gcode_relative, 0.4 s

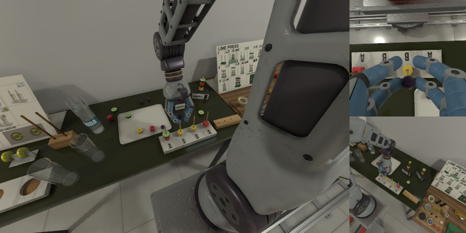R 583 28 167, -38 -3 -92, 0 100 -3, 14, tips 18 -15 147, 18 15 147, -18 16 147, -18 -16 147. Base. Head -21 48. Camera 305 162 519, 62 -24 -75, -36 -93 0

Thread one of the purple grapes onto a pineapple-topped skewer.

G91 G1 X-1.3 Y-0.8 Z-14.2 A-0.6 B1.2 C0.0 S14.4
M100 (middle) 0.0 -1.0 0.2
M100 (ring) 0.0 1.2 -0.1
